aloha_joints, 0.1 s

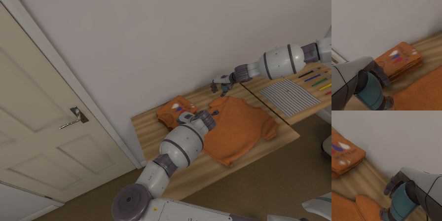R joints 118 20 -122 79 61 -33 62, 882 20 884, 5 2 -100, 93 38 5, 37, tips 21 29 153, 30 87 154, 6 87 154. L joints 87 60 -84 116 29 -79 91, 702 309 884, 8 4 -100, -89 -45 -9, 31, tips 21 -32 153, 30 -84 155, 6 -84 154. Torso joints 480. Base. Camera 168 459 1734, 64 -6 -77, -28 -95 -16
[1.527, 1.053, -1.461, 2.023, 0.508, -1.382, 1.583, 0.26, 0.021, -0.032, 0.153, 0.030, -0.084, 0.155, 0.006, -0.084, 0.154, 2.061, 0.349, -2.136, 1.385, 1.066, -0.569, 1.084, 0.31, 0.021, 0.029, 0.153, 0.030, 0.087, 0.154, 0.006, 0.087, 0.154, 0.480, 0.000, 0.000, 0.000]

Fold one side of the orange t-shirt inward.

[1.521, 1.049, -1.462, 2.013, 0.503, -1.374, 1.583, 0.26, 0.021, -0.032, 0.154, 0.030, -0.084, 0.155, 0.006, -0.084, 0.154, 2.053, 0.349, -2.135, 1.381, 1.057, -0.566, 1.088, 0.31, 0.021, 0.029, 0.153, 0.030, 0.087, 0.154, 0.006, 0.088, 0.154, 0.480, 0.000, 0.000, 0.000]
